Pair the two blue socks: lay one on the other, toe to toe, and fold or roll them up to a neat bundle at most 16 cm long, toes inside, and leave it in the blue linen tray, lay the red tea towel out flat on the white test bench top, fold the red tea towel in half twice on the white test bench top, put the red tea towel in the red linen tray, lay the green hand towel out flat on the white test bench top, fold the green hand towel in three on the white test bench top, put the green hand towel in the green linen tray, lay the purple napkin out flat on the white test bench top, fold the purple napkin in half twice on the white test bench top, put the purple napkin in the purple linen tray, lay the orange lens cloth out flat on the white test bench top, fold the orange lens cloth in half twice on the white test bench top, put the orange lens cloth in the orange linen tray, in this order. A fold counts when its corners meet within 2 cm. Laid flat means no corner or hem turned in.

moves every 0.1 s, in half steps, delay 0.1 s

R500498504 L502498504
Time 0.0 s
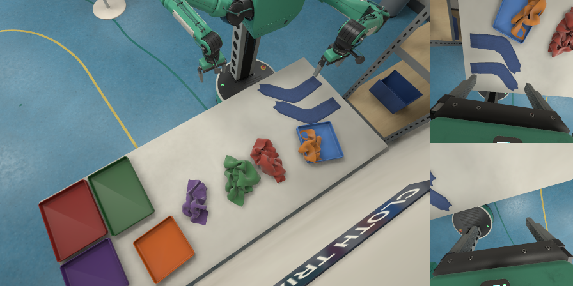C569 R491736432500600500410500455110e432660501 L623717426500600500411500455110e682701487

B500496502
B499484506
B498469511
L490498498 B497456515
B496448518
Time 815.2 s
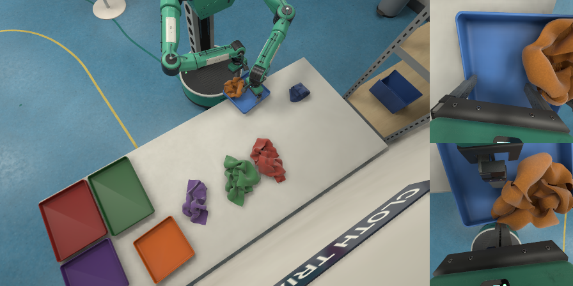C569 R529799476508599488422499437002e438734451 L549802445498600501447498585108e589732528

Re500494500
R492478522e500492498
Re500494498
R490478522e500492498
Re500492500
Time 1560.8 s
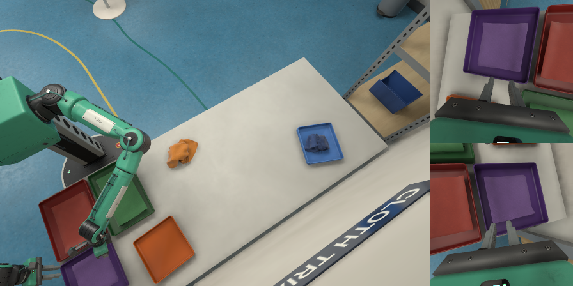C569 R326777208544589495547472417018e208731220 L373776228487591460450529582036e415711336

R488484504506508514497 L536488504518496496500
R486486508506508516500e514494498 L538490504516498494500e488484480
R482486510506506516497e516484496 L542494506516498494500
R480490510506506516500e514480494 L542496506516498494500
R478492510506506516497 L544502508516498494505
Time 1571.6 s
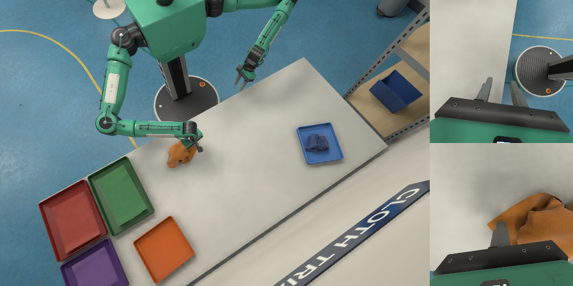C569 R464803364500600500426500433000e372737367 L527781446464588470447507584041e591714542

R516502510
R528502516
R534502522
R538502528500498500500
R538502530500496500500
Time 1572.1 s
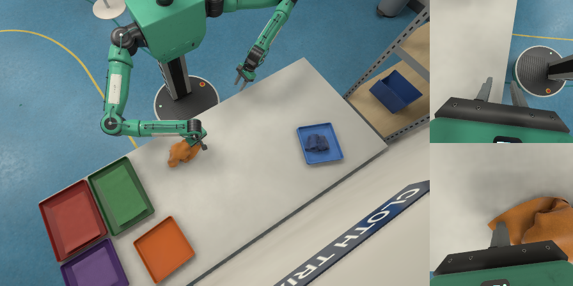C569 R471803367500600500426500433000e377738367 L527781446463588470447507584041e591714542

R540502534500494498500
R540502538500492498500
R540502544500488500500
R538502548500486500500
R538502550500484500500
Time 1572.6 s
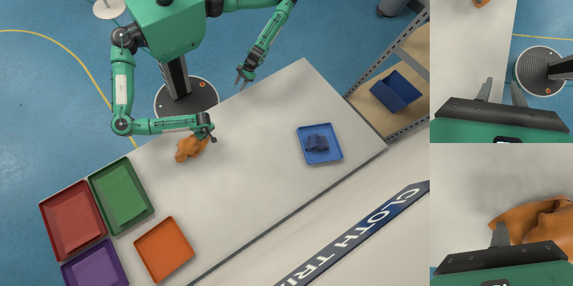C569 R483803378500600500432500426000e390741367 L527781446463588470447507584041e591714542

R534502552502482500500
R532502556502480500500
R528502560500478500500
R522502562500476500500
R518502562500474500500
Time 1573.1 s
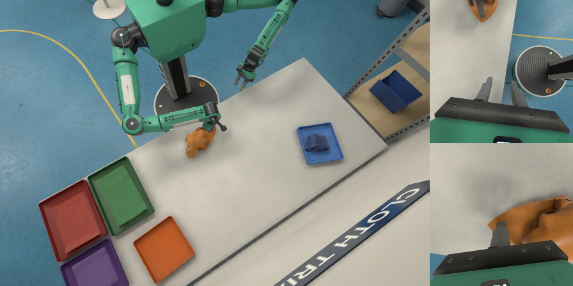C569 R490803390500600500445500416000e399742368 L527781446463588470447507584041e591714542

R514502564502474500500
R510502564502472500500
R504502562500472498500
R502502562500474498500
R498502558502476500500
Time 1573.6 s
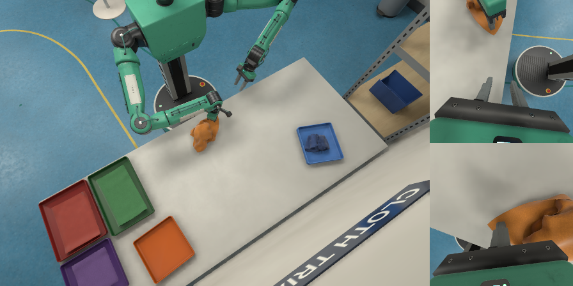C569 R494803406501600500467500406000e407744370 L527781446463588470447507584041e591714542

R496502556502474500500
R494502554500476500500
R492502550500478500500
R490502546500480500500
R490502542500482500500
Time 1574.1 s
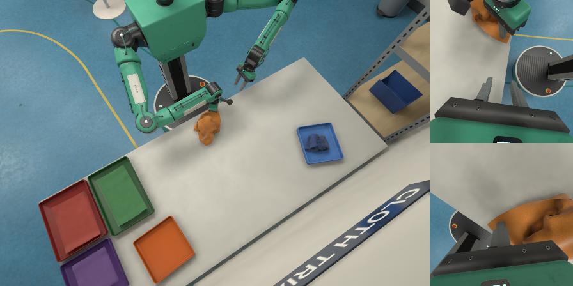C569 R493803421501600500490500401000e413746373 L527781446463588470447507584041e591714542

R492502530500488500500
R494502516502494500500
hold
hold
hold
hold
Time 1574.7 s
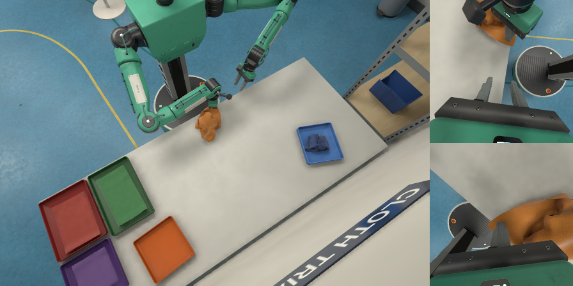C569 R492803425501600500495500400000e414746373 L527781446463588470447507584041e591714542

R496502502500498502500
R496502502500490502500
R496502504500484500500
R496502504500480500500
R496502504500478500500
R496502506500478500500
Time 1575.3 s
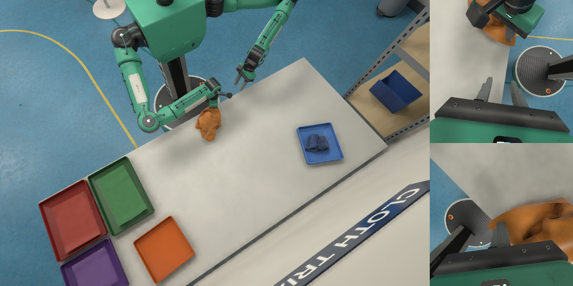C569 R492803425500600500505500400000e415745373 L527781446463588470447507584041e591714542

R496502506500480500500
R496502506500480500500
R496502504500478500500
R496502504500478500500
R496502504500480500500
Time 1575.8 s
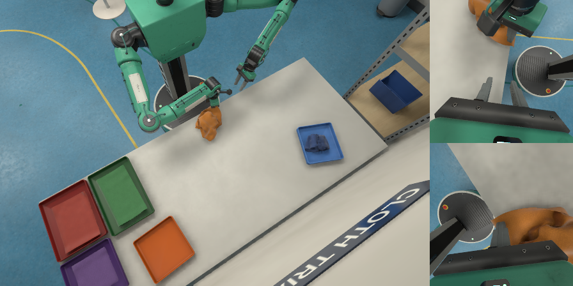C569 R492803426500600500526500404000e416744373 L527781446463588470447507584041e591714542

R496502504
R496502504502496500500
hold
hold
R496494500 L486502502500500500505
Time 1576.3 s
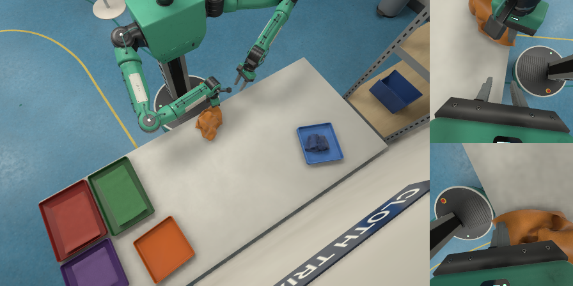C569 R491803427500600500533500406000e416743373 L527781446463588470447507584041e591714542

R494484498 L472508506
R494472496 L458514508e504502476
R494464496 L446518510
R494460496 L442520510
R494458494 L444524508
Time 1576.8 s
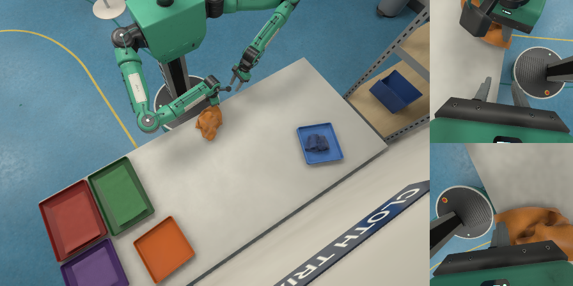C569 R491798426500600500533500406000e415742371 L519784447463588470447507584046e592715538

R492462492 L448532506498500498500
R490466488500502498514 L450538504
R488472482502504494506 L452540500496500498500
R484478476502506492505 L454540496494500496500
R482480472502506490500 L456542492490500494500
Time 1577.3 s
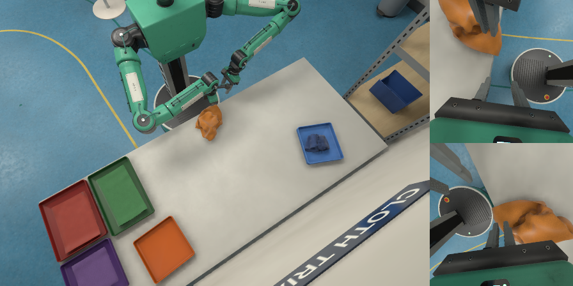C569 R489788423503600501531500405003e410736368 L505794448465588468447510584046e591725524

R480482472504506490505 L458542488486500492500
R482482470504506490500e448488490 L462542488484500490500
R482482470504506490500 L468538490484500490505
R482482470502508490500 L478530494480500486500
R482484472502508490503 L486522498476500484504
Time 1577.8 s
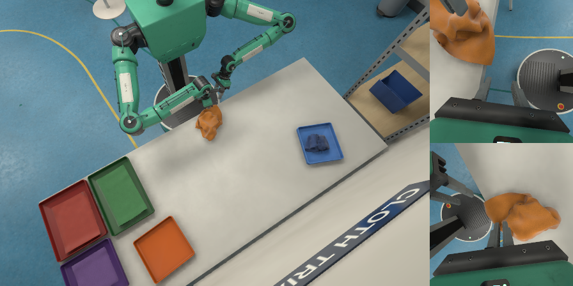C569 R484783414512599504526501403007e396734366 L495805445472585457449525582051e587739517

R482482472502506490500 L492512500474500484500
R482482470504506490500 L494510502472500484500
R482482470504506490500 L496508502472500482500
R482482472504506490505 L498508502472500482504
R482482472502506490500 L498506502472500482500
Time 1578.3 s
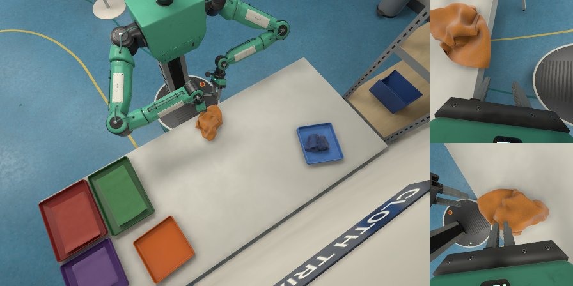C569 R479779406522597506520501402015e382733365 L494809445484576437455552573050e583751522

R484480470502506490500 L498506502472498484503e484536516
R486480470502506490500 L498502500472498484500e484534512
R488480468504506490504 L498498498474500482500
R488482470502508488500 L498494498474500482500
R490480470502510484500 L498494496472500484504
